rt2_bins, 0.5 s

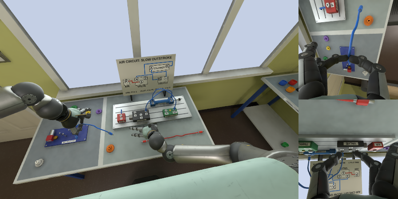R 477 -61 107, 70 10 -71, -14 99 0, 29, tips 0 -25 145, 23 102 130, 0 22 146, -23 102 129. L 482 287 259, 22 -3 -97, -96 15 -23, 1, tips 0 11 129, 23 -82 143, 0 -7 131, -23 -82 143. Base. Camera 129 -12 843, 61 -11 -79, -18 -98 0

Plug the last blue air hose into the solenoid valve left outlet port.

0 128 128 128 128 128 128 195 128 128 128 128 128 128 128 128 128 128 128 128 128 128 128 128 128 128 254 128 128 128 128 128 128 128 128 128 128 128 128 128 128 128
